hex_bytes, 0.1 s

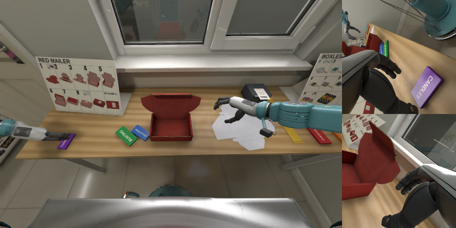R 229 416 299, -34 93 17, -55 -34 77, 60, tips 15 9 124, 21 84 125, 4 84 125. L -537 501 234, 7 91 40, -99 0 17, 72, tips 15 -3 124, 21 -91 125, 4 -90 125. Base. Head 0 54. Camera 1307, 0 81 58, 100 0 0

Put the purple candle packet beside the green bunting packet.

8008008008008008005FB80080080080080080080080080084180787F7EC7FF7D73E0800800800801810800800800800800800800800800
